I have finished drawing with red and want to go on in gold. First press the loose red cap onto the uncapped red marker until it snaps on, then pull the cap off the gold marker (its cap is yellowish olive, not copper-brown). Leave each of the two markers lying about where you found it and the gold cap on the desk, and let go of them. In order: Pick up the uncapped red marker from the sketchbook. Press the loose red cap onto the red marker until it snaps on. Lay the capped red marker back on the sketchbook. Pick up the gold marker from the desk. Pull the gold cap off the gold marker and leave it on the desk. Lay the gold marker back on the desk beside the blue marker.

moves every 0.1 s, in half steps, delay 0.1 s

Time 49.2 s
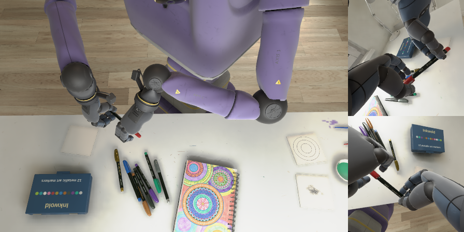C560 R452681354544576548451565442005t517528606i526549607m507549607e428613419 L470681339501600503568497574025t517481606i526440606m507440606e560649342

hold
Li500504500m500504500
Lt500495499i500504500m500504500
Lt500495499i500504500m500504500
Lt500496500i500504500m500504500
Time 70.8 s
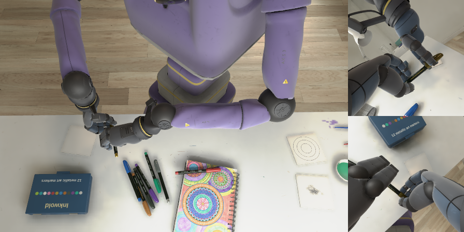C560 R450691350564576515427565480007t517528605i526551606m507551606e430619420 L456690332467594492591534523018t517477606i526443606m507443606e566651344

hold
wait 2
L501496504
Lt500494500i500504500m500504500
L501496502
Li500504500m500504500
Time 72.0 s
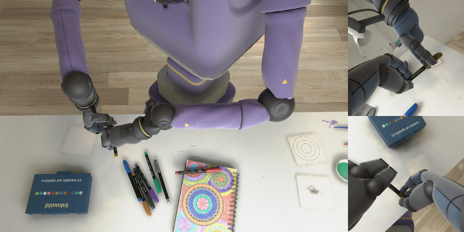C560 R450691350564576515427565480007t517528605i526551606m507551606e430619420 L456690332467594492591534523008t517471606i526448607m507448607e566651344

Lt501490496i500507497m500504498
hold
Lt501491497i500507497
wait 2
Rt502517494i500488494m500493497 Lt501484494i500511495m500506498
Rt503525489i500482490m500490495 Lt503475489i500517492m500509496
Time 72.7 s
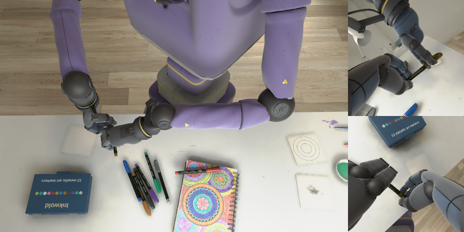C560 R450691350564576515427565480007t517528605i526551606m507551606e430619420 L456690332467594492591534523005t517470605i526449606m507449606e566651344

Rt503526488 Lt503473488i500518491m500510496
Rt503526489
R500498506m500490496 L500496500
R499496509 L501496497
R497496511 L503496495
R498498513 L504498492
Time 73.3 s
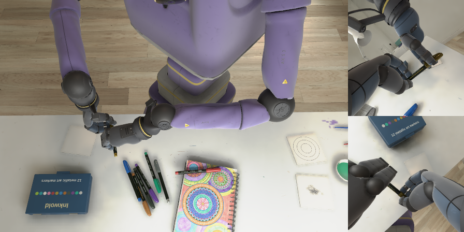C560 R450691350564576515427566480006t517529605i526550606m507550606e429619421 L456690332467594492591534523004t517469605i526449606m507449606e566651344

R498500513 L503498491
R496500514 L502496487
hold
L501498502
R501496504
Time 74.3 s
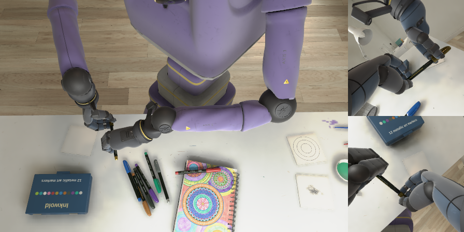C560 R449691353564576515427565480006t517529605i526550606m507550606e426619422 L456690329467594492591534523004t517469605i526449606m507449606e566650343

R496498514499498503500t501515495i500488495 L507496475t501484494i500511495m500506498
R499500511499496509500t501514495i500489495m500494497 L508498472501500497500t501485495
R504502505497492516500t501514496i500490496m500495498 L507502469502500493500t501486495i500510496m500505498
R507506502493488523500t501513496i500491496 L503508468502500487500t501487495i500509496
R509508501490486528500e508506498 L500512473504500480500
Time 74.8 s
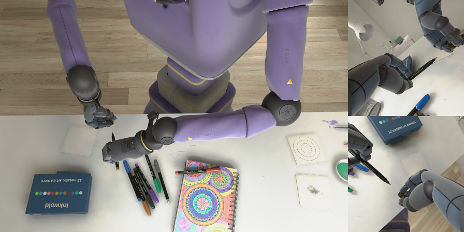C560 R449692354556581516423559476007t517528605i526550606m507550606e424618424 L458691321471595493593530523005t517469606i526449606m507449606e566645338

R509510503489484531500t501513496e511520503 L497516476505500475500
R510510505489484531500e514530506 L497518478507500475500t501488496
R509510503487484531500e513532508 L497518476506500473500
R509510503485484532500t501512496i500492496m500496498e516536510 L497518476505500475500i500508496m500504498
R508512504485484532500e516538512 L496522480504500480500
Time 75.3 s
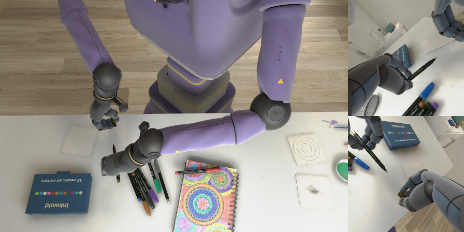C560 R450695354529595513415531458007t517528606i526550606m507550606e427623425 L458696314493600498597507524005t517470605i526449606m507449606e557639333

R508514504484484530500e517538514 L498528486503500484500
R509522503485486526500i500492497e518532509 L500528492i500508497
R509530503488490521500e520524504 L500524500
R507530502493494513500e520522504 L501518504
R503526503e518520505 L499510503
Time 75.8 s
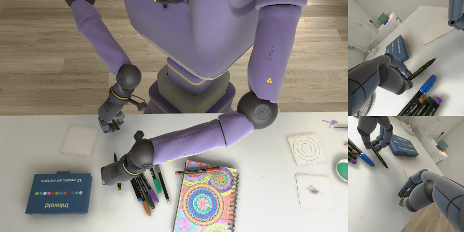C560 R452702354505600503416506446007t517528605i526550606m507550606e431632427 L458704311502600501597498524005t517469605i526449606m507449606e549639333

R503518503e514518506 L501506502
R501512504e512516505 L501506502
R501506504
Rt501509498i500494498m500497499 Lt501491497i500506498m500503499
R501498502t500503499i500498499m500499499 Lt500497499i500502499m500501499
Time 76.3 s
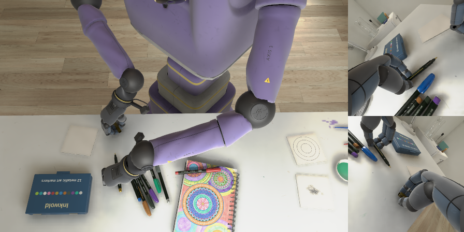C560 R452706354504600502416505445007t517528605i526550606m507550606e434636429 L458706311502600501597498524005t517469605i526449606m507449606e548640334

Rt500499500i500501500m500501500 Lt500501500i500499500m500499500
Rt500497500i500503500m500503500 Lt500503500i500497500m500497500
Rt500496500i500505500m500505500 Lt500503500i500497500m500497500
hold
Li500499500
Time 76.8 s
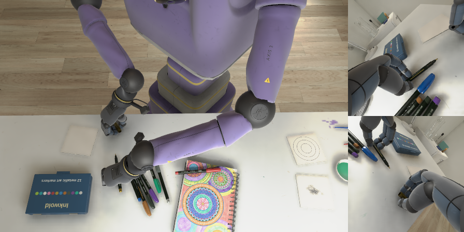C560 R452706354504600502416505445014t516524606i526554606m507554606e434636429 L458706311502600500597498524011t517473605i526446606m507446606e548640334

Ri500502500 Lm500499500
Lm500499500
hold
Lm500499500
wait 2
R501484502 L501484504
R499470503t500499500i500503500m500502500 L501472504t500502500i500499500m500498500
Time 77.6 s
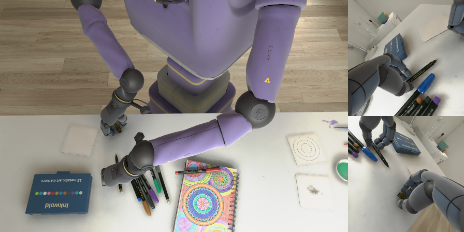C560 R452705354504600503416505445018t516523606i526556606m507556606e434636429 L458705311502600501597498524013t517473605i526445606m507445606e549639334

R497456505 L501458504t500503500m500499500
R494446508t500495500i500506501m500506501e468472499 L503448503t500507500i500495500m500495500
R485434519t501493500i500507501m500507501e451450498 L512434498t500509500i500493500m500493500
R478426530t501495500e444446507 L522424495t500506500i500495500m500495500
R475428535t500491500i500509500m500509500 L525424494t500510500i500490500m500490500
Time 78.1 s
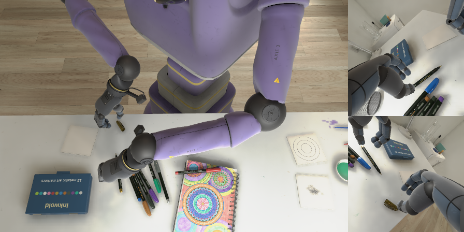C560 R449690358504600502416504445031t517517606i526563607m507563607e424626429 L460690310502600500597498524027t517481605i526438606m507438606e555634329

R477436532t500496500i500504500m500504500 L526434496t500505500i500495500m500495500
R480448523t500492500i500508500m500508500 L520448498t500510500i500490500m500490500
R486464515 L512462498i500494500m500494500
R492480509 L506478500t500505500
L503492501499500498500
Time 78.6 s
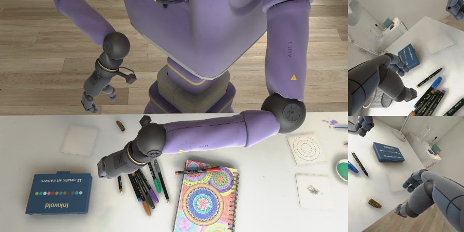C560 R445679363504600502416505445049t517508606i526573607m507573607e416620433 L464679309502600500597498524048t516492606i526428606m507428606e560630326

hold
hold
hold
L501496504
hold
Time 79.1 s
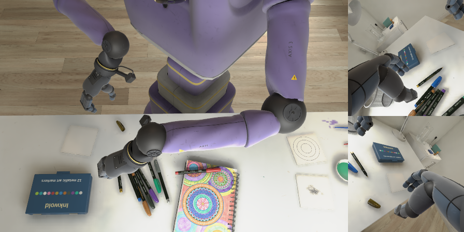C560 R445679363504600502416505445050t517508606i526573607m507573607e416620433 L464679309503600500597497524049t516492606i526428606m507428606e560630326

hold
hold
hold
hold
hold
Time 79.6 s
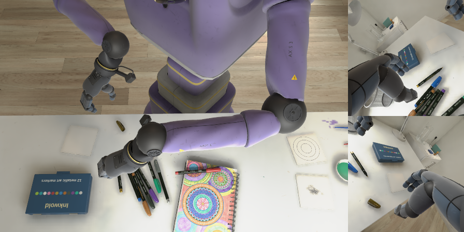C560 R445679363504600502416505445050t517508606i526573607m507573607e416620433 L465679309503600500597497524049t516492606i526428606m507428606e560630326

done
